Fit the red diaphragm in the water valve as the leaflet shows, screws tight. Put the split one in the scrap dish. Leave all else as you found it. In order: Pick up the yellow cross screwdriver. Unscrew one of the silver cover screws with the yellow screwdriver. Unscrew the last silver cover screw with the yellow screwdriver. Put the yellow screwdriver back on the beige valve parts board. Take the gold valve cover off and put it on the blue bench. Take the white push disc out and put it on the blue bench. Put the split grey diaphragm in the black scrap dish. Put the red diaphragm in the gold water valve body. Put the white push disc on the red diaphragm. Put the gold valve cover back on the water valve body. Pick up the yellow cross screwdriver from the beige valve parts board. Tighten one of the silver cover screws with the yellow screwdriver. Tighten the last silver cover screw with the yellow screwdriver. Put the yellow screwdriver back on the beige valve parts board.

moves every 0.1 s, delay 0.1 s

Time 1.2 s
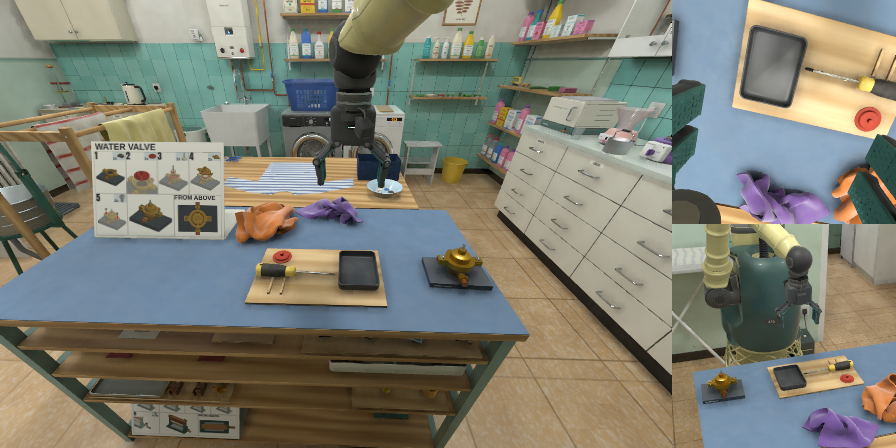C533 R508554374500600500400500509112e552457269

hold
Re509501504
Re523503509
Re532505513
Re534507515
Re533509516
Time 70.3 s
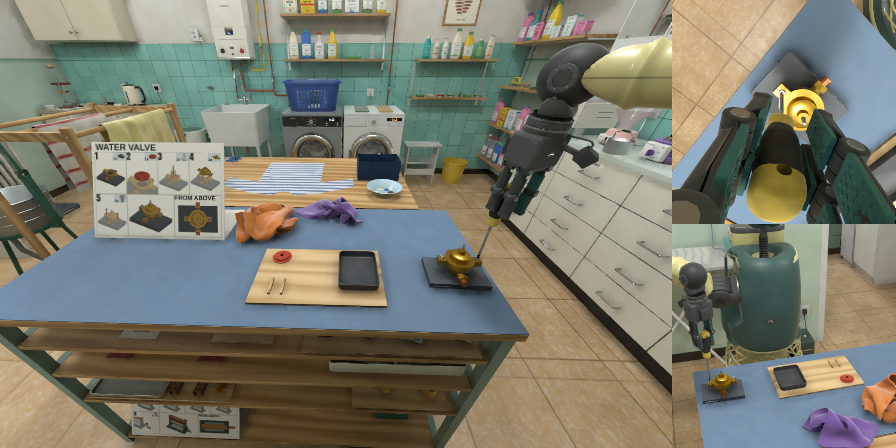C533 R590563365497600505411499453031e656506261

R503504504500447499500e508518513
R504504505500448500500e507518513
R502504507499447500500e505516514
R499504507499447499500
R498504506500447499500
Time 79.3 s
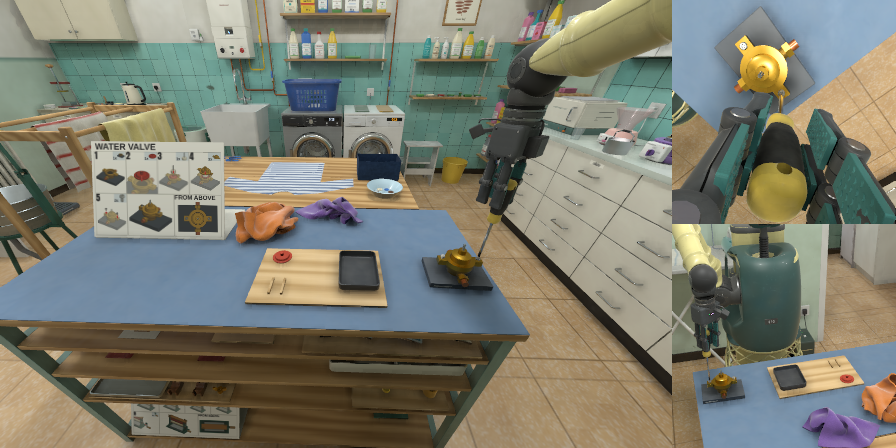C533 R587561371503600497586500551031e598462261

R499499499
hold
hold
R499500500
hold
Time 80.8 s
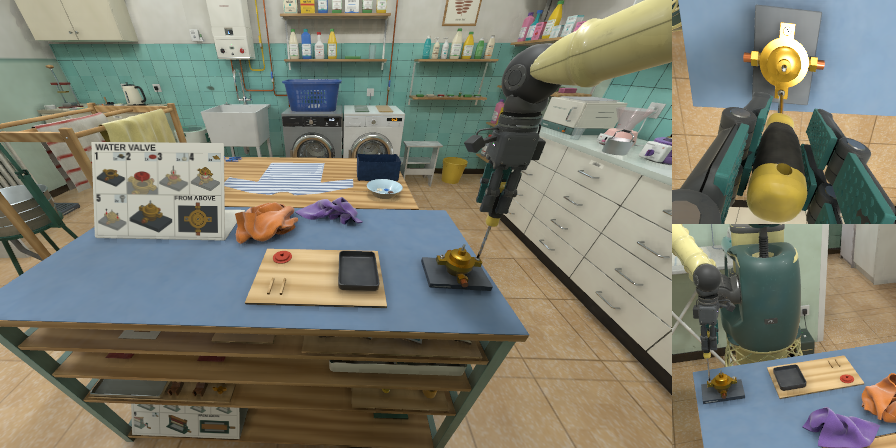C533 R585563369506600500516499599031e614469259

R503504492499439502500e554536497
R504504492499440502500e551538499
R506504493499441502500e546539501
R505504496498441501500e540538504
R506504497498443501500e534537506
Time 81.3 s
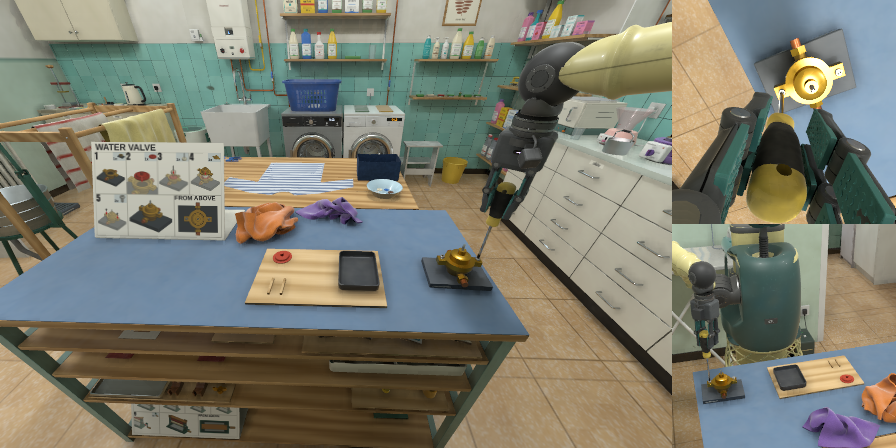C533 R586563365502600506419499559031e640487257

R507504499498444501500e530535507
R507504500498445501500e526533508
R508504500499446501500e521529509
R506504502499447500500e517526509
R505504503499447500500e513523512
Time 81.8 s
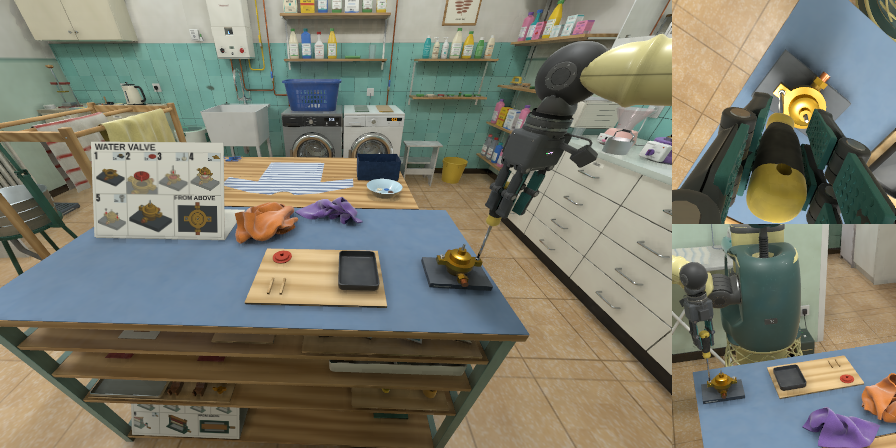C533 R590562365497600504407499462031e654503260

R505504505499447500500e510521513
R504505506499447500500e508519513
R503505506500447500500e507518513
R501505507500447500500e505515514
R500505507500447500500e503513514
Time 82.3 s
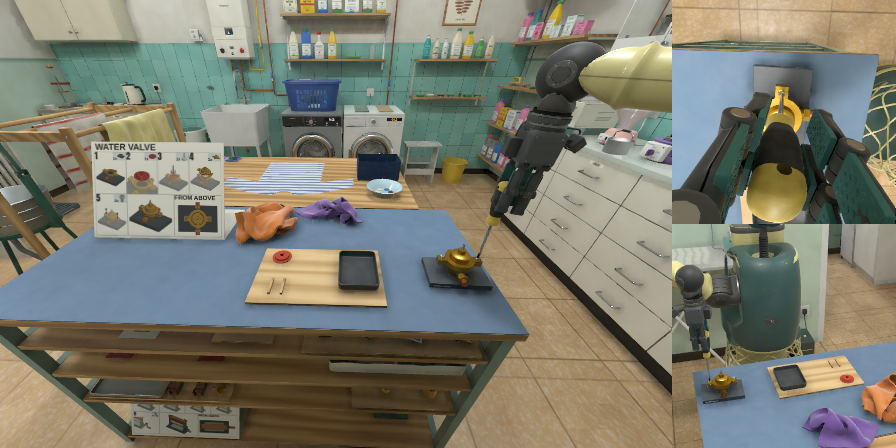C533 R592562368495600500479499402031e659513266

R498505508500447500500e502513514
R497505506501447500500e501513514
R497503504501459500500e501509510
R499498501501485500500
R503495500500512501500
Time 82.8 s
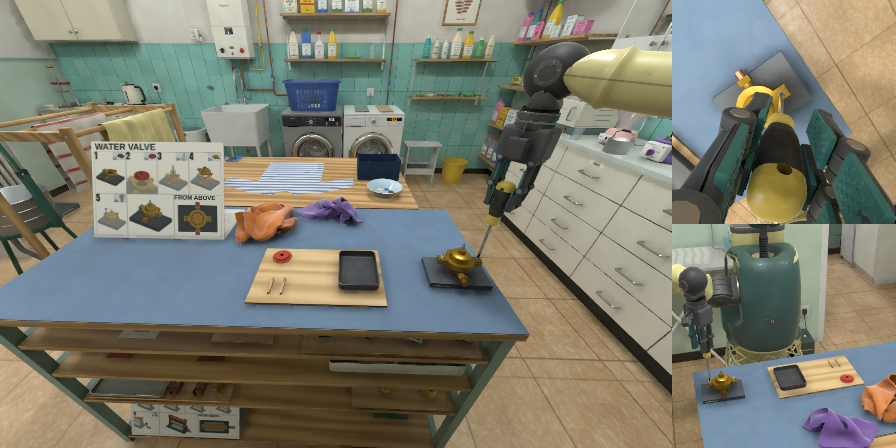C533 R591562370497600496559498419031e659518273

R502495497500535500500
R500497495500548499500e500491487
R500499493500553499500
R500500492500553500500
R498499492500552500500e498487485
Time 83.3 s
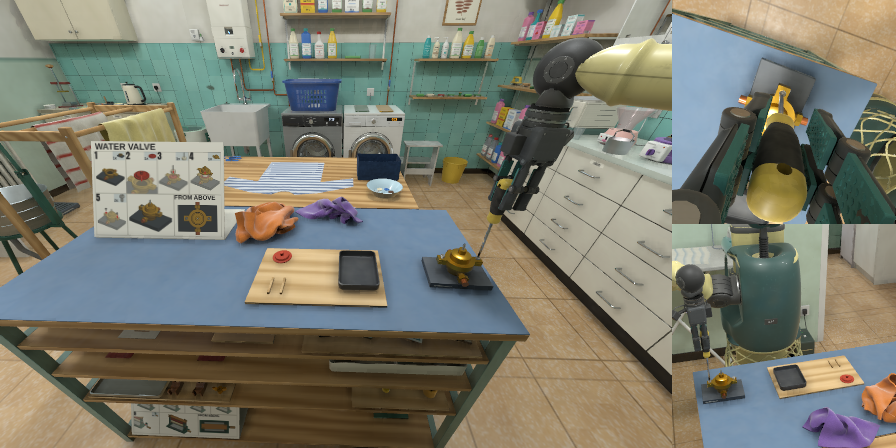C533 R592561368496600499489499401031e659514268

R497498493500552500500e496486487
R496499494500553500500e493484488
R495499494500553500500e490481488
R494499495500553500500e487478490
R493498497500553500500e484476492
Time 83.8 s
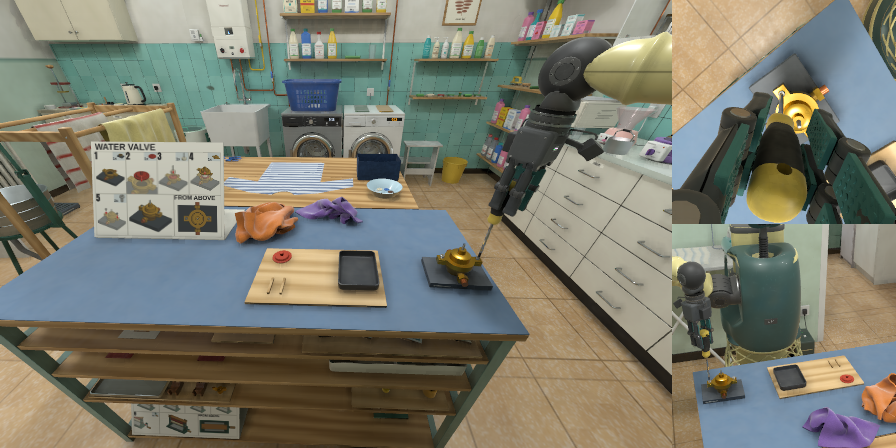C533 R590561365497600503411499454031e656506261

R493499499500553500500e481474493
R492499500500554500500e477472495
R492499502500555500500e473469496
R492499503500556500500e469468497
R494499504500556500500e465467498
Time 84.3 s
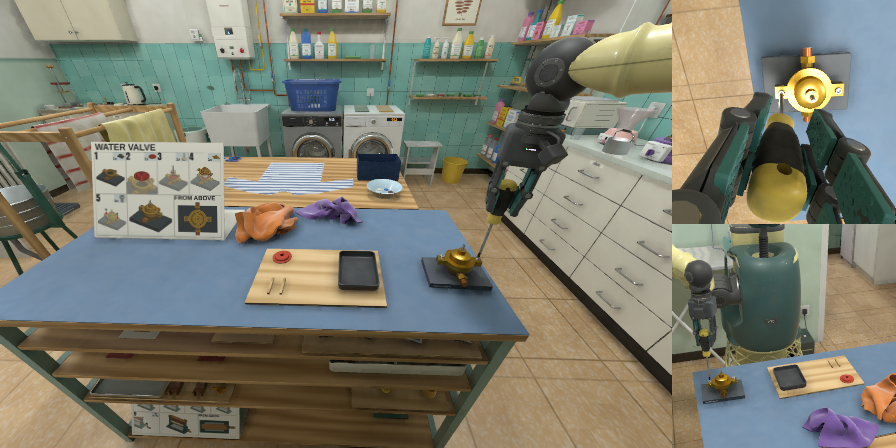C533 R587561365501600504414499551031e645492258

R495499505500556500500e461467499
R496499506500558500500e458467501
R497499507500559500500e455469502
R498499508500558499500e453471503
R500499507500558499500e452474504
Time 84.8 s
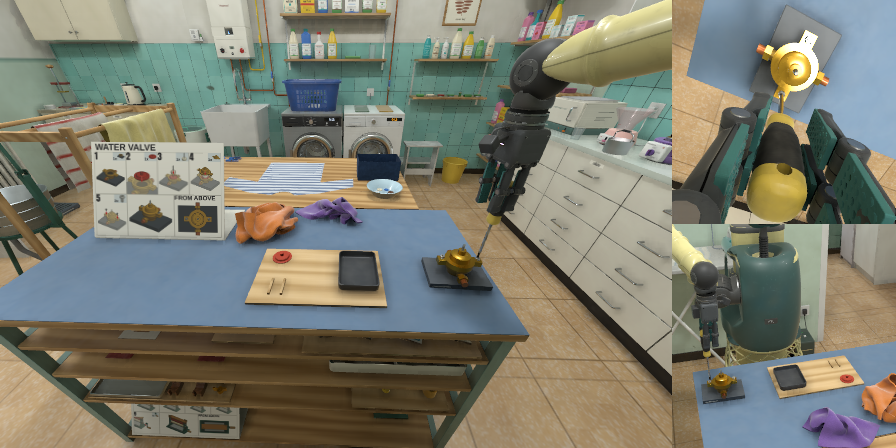C533 R585561368503600500503499600031e624474258

R503499507500557500500e452476504
R505499506500558500500e451479504
R504499505500551499500e457483504
R502499503500529499500
hold
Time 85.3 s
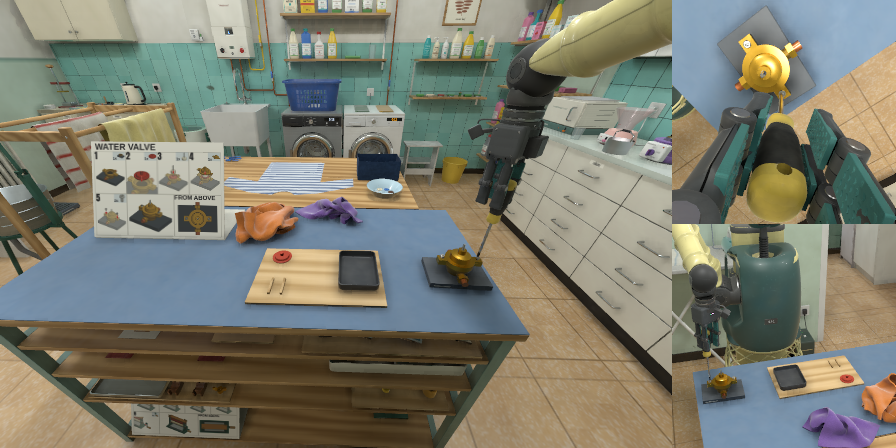C533 R586561371503600497585500552031e599463260

hold
hold
hold
hold
R500499499
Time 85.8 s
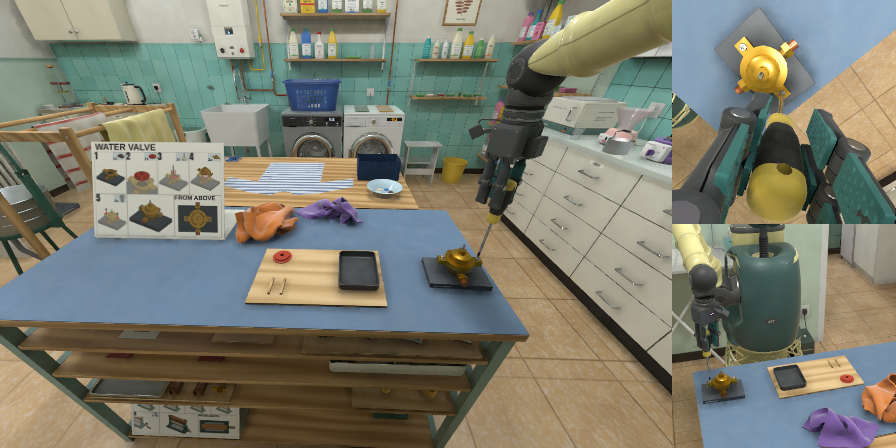C533 R587561371503600497586499550031e597462261

hold
R500499499500501500500
hold
hold
R499504500500499500500
R499508499500495500500
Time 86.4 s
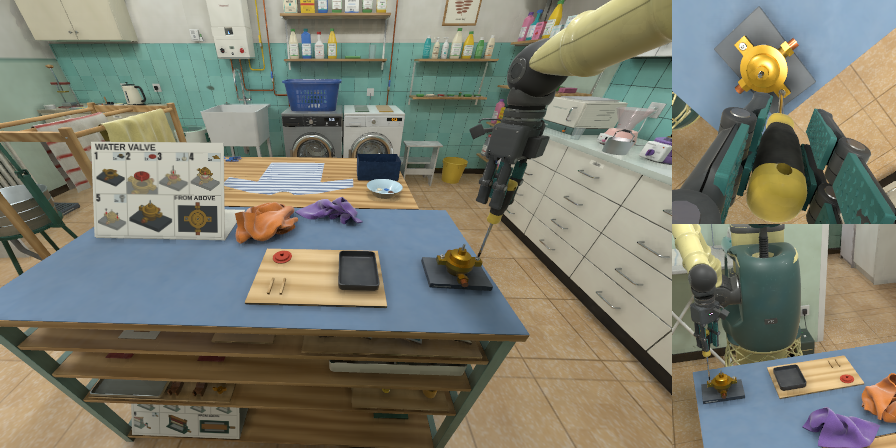C533 R587561371502600497587500549031e597462260

R498507498500476500500e520508499
R495504496500456500500e539515496
R496504494500445501500e552522495
R498504493500441502500e556526495
R499504493499440502500e556530496
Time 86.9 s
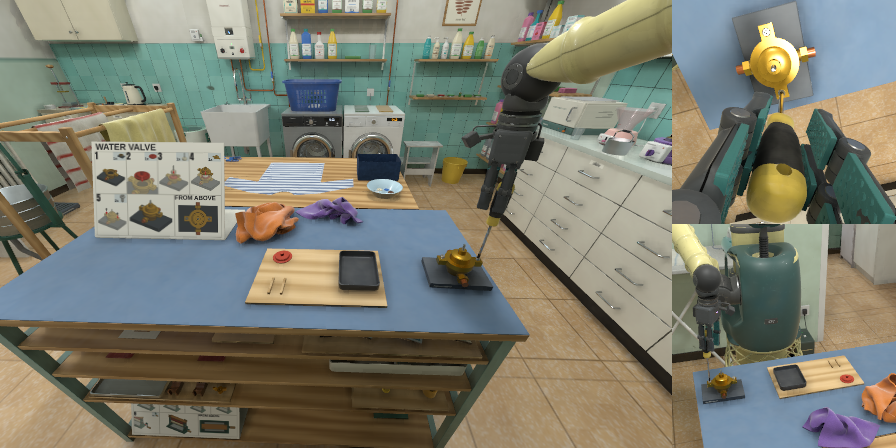C533 R585562370506600499548498588031e609467259

R501504493499439502500e555534498
R502503494498439502500e553537499
R503503493499440502500e550539501
R505503494499441502500e546539502
R506503496498441502500e541538503
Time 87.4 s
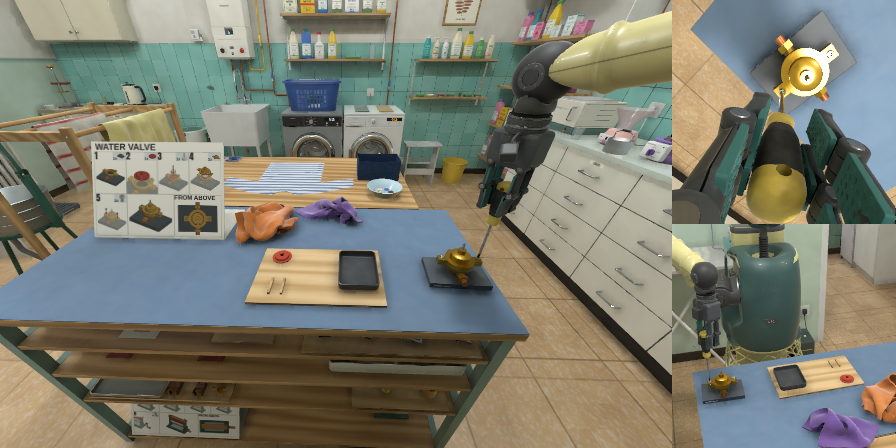C533 R585562366504600504442499582031e635483257

R505503497498443501500e535536506
R506503498498444501500e530534507
R507503499498445501500e525532507
R507503501498446501500e521530508
R506503501499447500500e517526510
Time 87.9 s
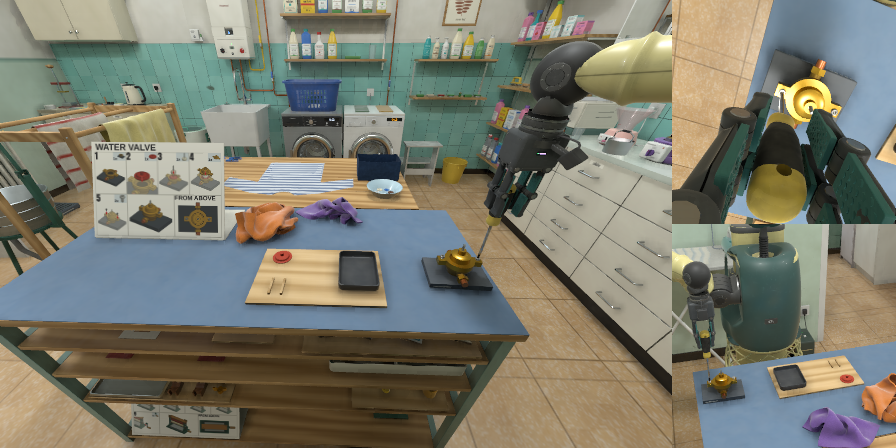C533 R589562365499600505400499491031e652500259

R506503503499447500500e514523511
R505503505499447500500e511521512
R504504506499447500500e507518514
R502504506500447499500e505516514
R502504507500447500500e504515514
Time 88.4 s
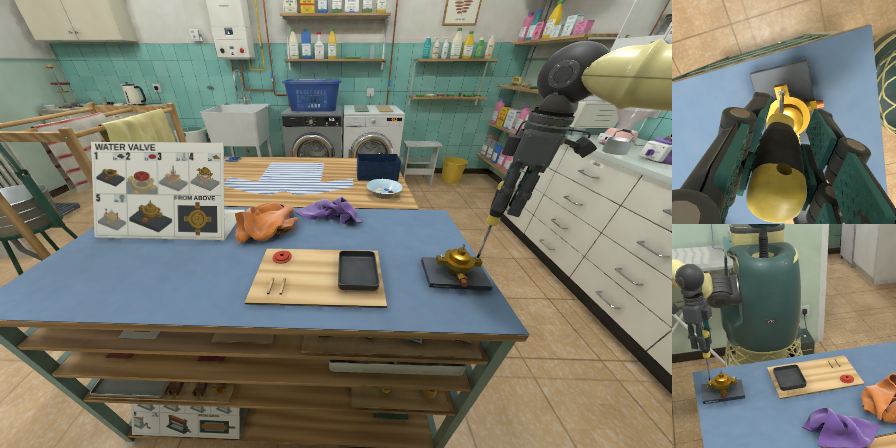C533 R591562367495600501452499412031e659512265

R501504507500447500500e503514514
R499504507500447500500e502512514
R496503505501447499500e501511514
R497501504501459500500
R498496502500484500500
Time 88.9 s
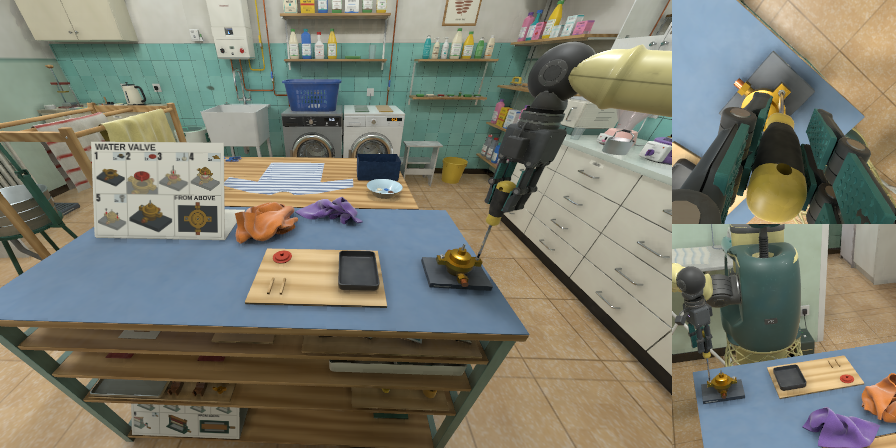C533 R591562370497600497546499411031e660518272

R500493499500512500500
R502494495501535500500
R502498492501548500500e501492486
R501499493500552500500e500491486
R500499494499553500500e498488487
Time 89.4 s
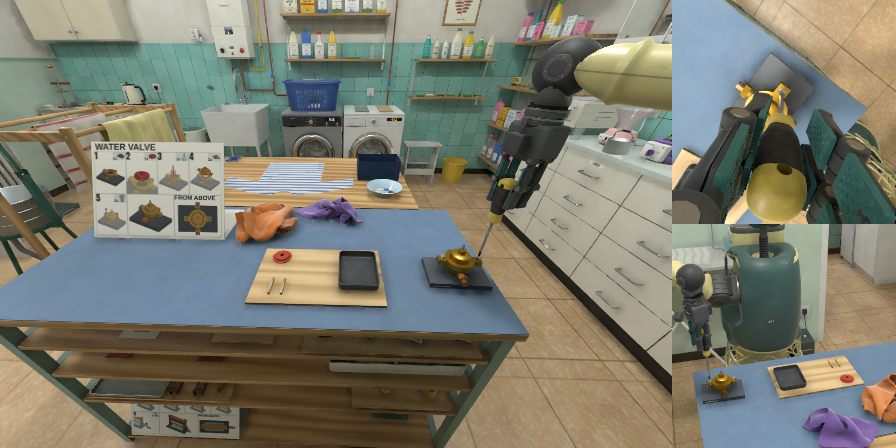C533 R592560369496600499519500402031e660516269

R498499494499553500500e496486487
R497499493500553500500e494485488
R496500495500553500500e492483488
R494499495500553500500e490481489
R493499496500553500500e487478491
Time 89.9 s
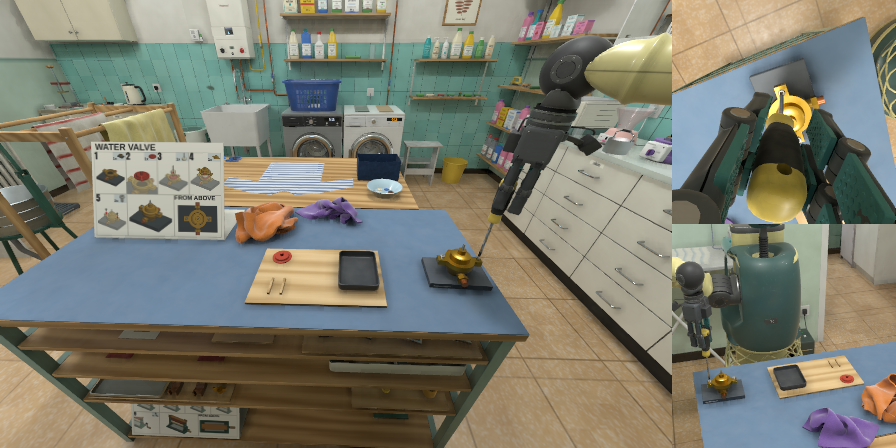C533 R591561366496600502429499430031e657508262

R493499498500553500500e484476492
R493499499500553500500e480474493
R493500501499554500500e477472494
R492499501500555500500e473469496
R493499503500556500500e470468496
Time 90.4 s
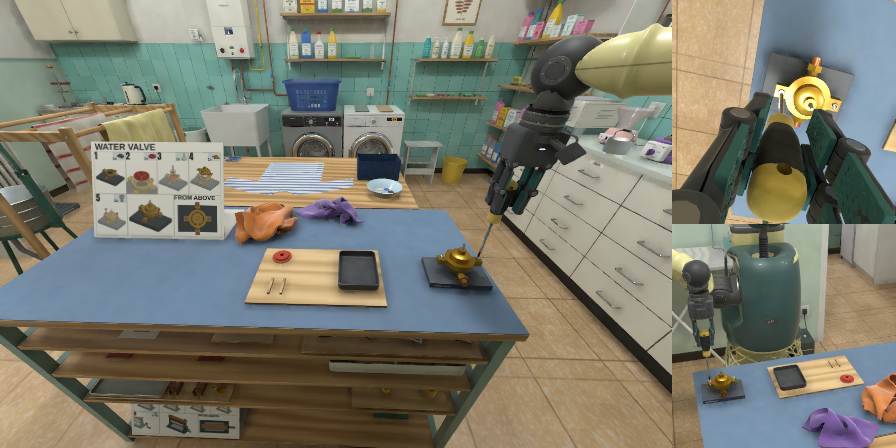C533 R588561365500600504402499522031e648495258

R494499504500556500500e466468497
R495499505500556500500e462468498
R496498506500557499500e458467499
R497498507500558499500e456469501
R499499507500558500500e454471502
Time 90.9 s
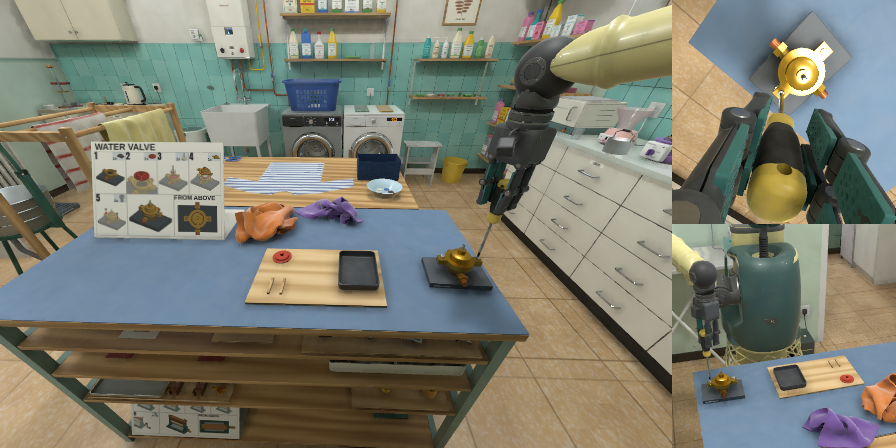C533 R585561367503600502470499596031e629478257

R501499507500558500500e452473503
R502499507500558499500e451475504
R502499505500558499500e450478504
R503499504500551499500e456483503
R504498502500530500500
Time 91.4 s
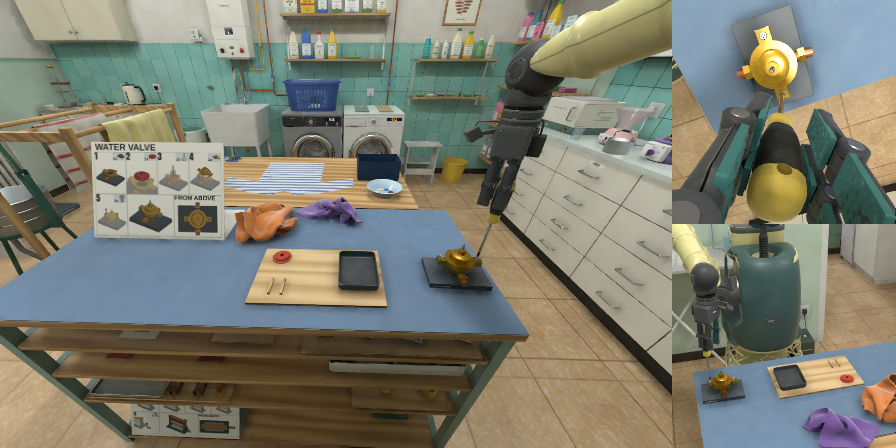C533 R586561370503600497571500571031e603464260

R502499501
hold
hold
R498500499500499499500
R500501499
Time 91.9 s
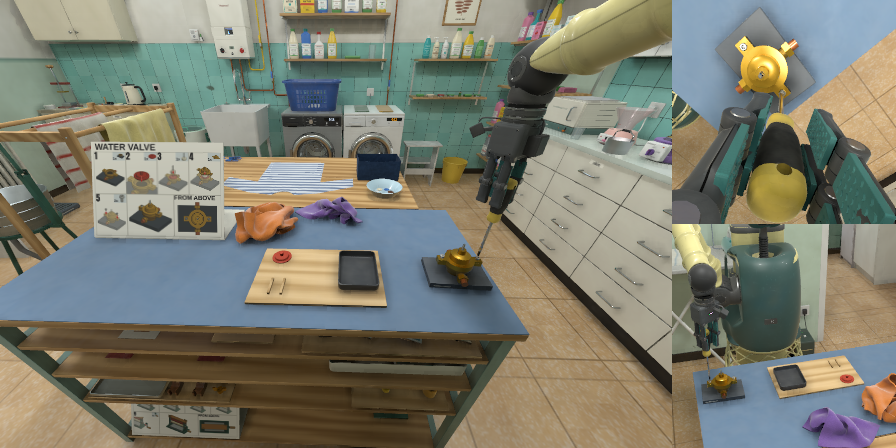C533 R587560371502600497587500550031e597462260

R500505499
R500508500500497500500
R498507498500477500500e521508499
R496504496500456500500e541515496
R497504494500444501500e552521494
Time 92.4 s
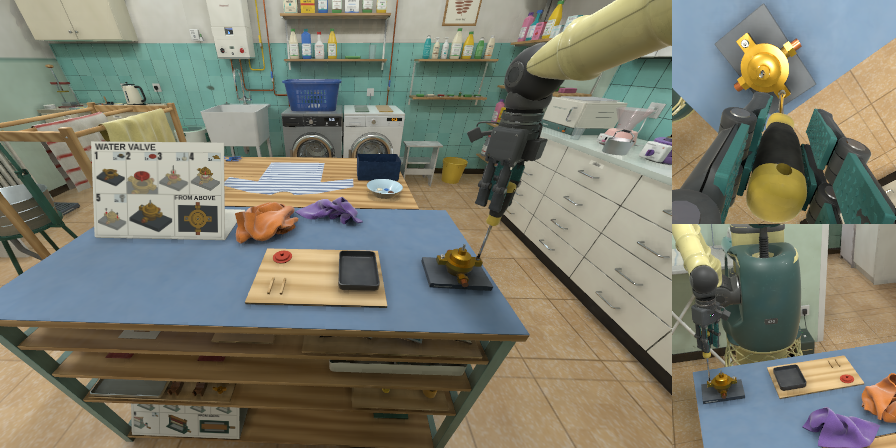C533 R586562371504600497579499562031e600463261

R499504493500440502500e556526495
R499504493499439502500e556530496
R500504493499439502500e555534498
R502504492499439502500e553537499
R504504493499439502500e550539500
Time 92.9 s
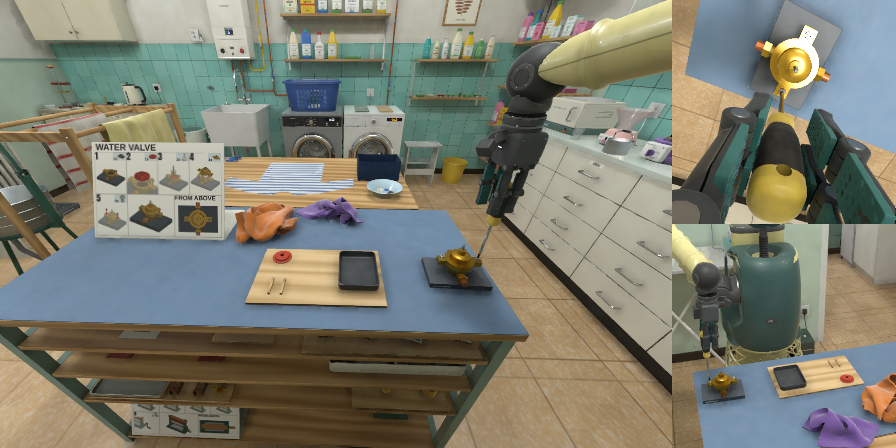C533 R585562367506600502483498599031e625475258

R505503495498440502500e545539503
R505504496498442501500e540538505
R506504497498443501500e535536506
R507504498498444501500e530535507
R508504500498445501500e525533508
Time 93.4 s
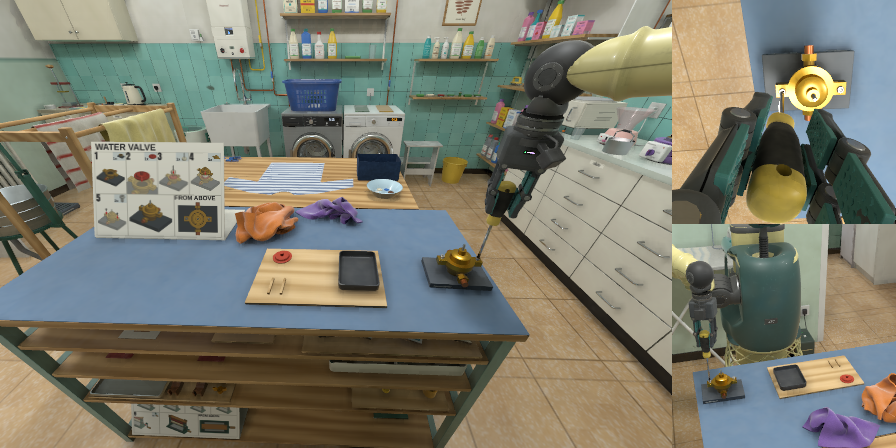C533 R587562365501600506405499531031e647494258

R507504501498446500500e521529509
R505504502499447499500e517525510
R505505504499447499500
R506505505499447500500
R505505505500447500500e509519512
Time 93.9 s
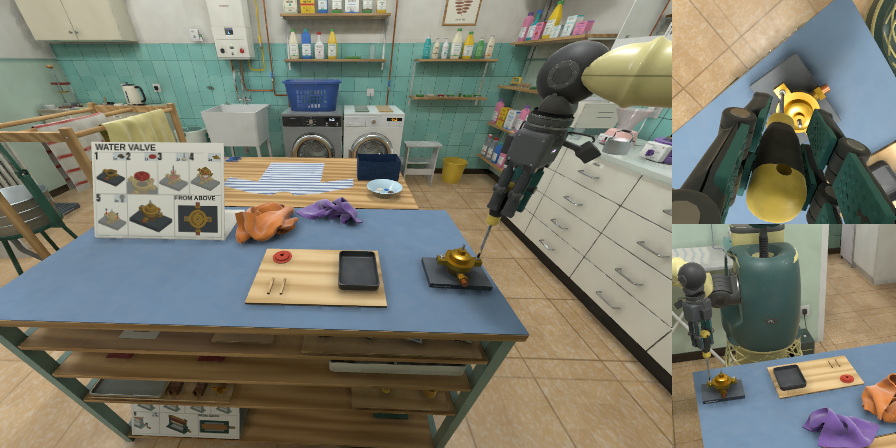C533 R591562366496600503422499437031e657508262

R502504505500447499500e507518513
R501504506500447499500e504516515
R500504506500447499500e503514514
R500504506500447500500e502512514
R498505506500446500500e501511514
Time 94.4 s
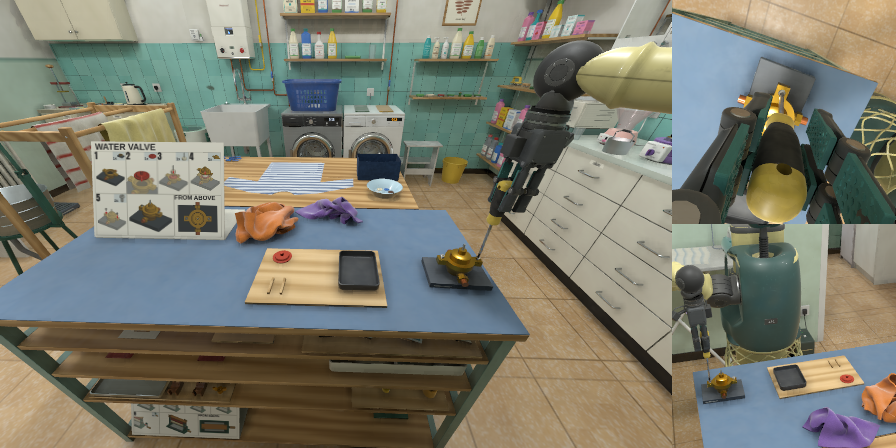C533 R592562368496600499508499400031e660516269

R498502505500458500500e500508511
R499497502500485499500
R501494499500512499500
R502494496500535499500
R502497493500548500500e501491486
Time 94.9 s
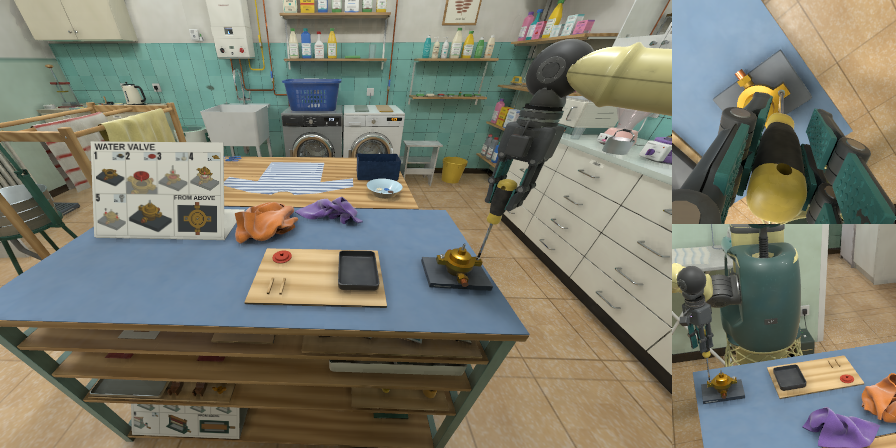C533 R592561370497600496551499414031e659518272

R501499493500552500500e501492485
R500500493500553500500e499490486
R498499493500553500500e496486487
R496498494500553500500e494484488
R495499495500553500500e492483489
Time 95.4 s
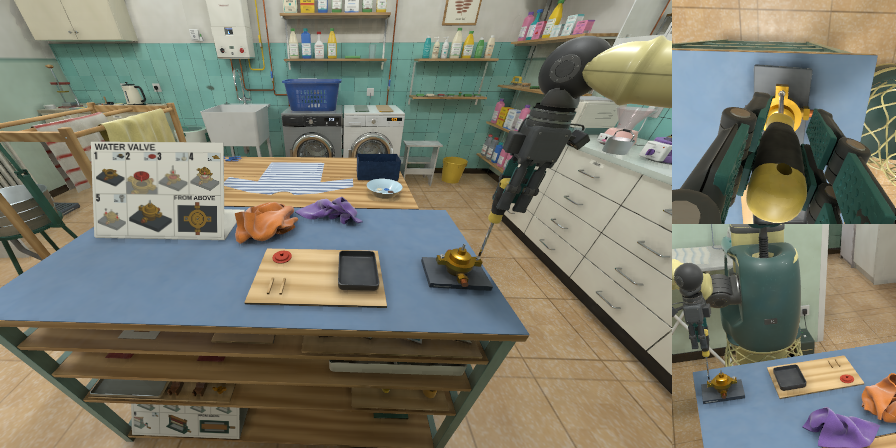C533 R592561367495600501461499408031e659512265

R495500497499553500500e489481490
R494499497499552500500e487478491
R494499496500552500500e485477491
R492499498500553499500e482474491
R493499499500555500500e477472494
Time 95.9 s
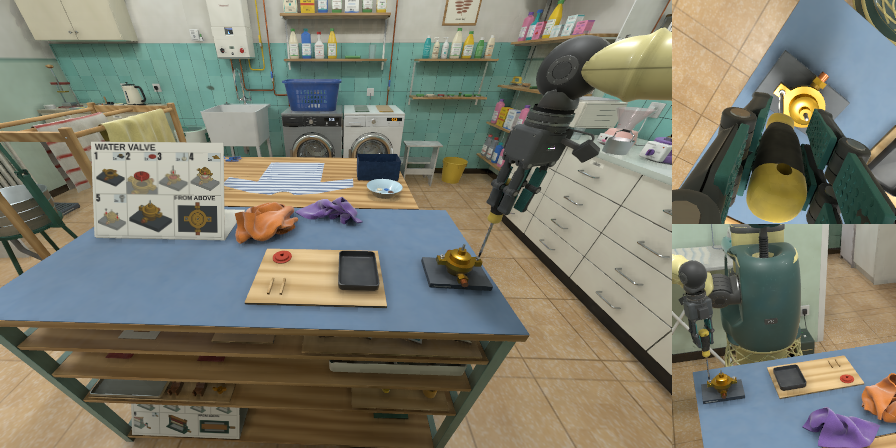C533 R590561365498600504402498481031e653501259

R493499502500555500500e473469495
R493498503500555500500e469468496
R494499504500556500500e465467498
R495499504500557500500e462467499
R495499506500557499500e459468500
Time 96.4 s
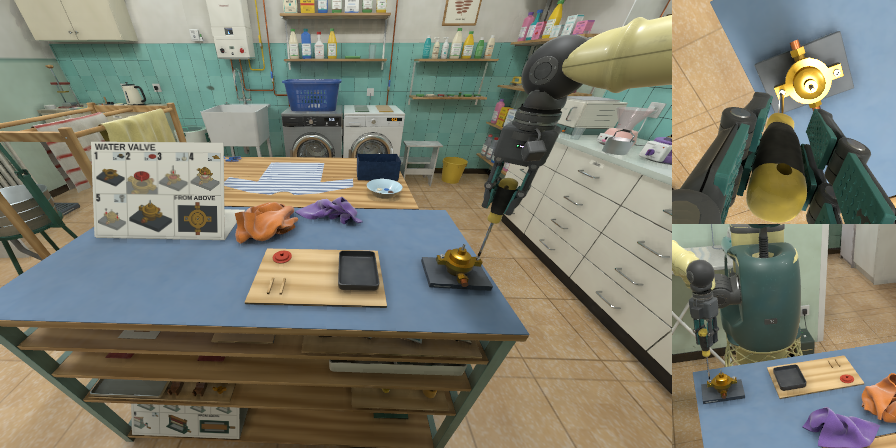C533 R586561366502600503433499575031e638485257

R496500507500558499500e455470502
R499500507500558500500e453471502
R501499507500558500500e453473503
R502498507500558499500e452476504
R503499506500557499500e450478505
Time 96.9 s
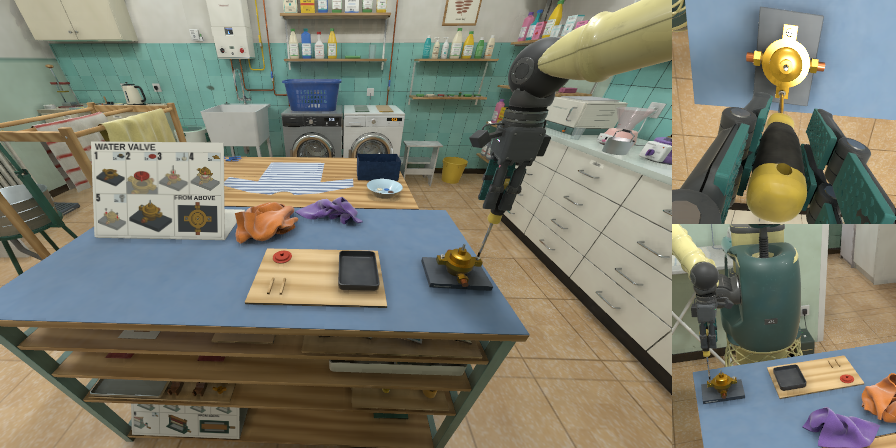C533 R585561369503600499535500594031e614469259

R503499505500551499500e456482504
R503498502500529500500e475491502
R502500501500509500500
R501500500
hold
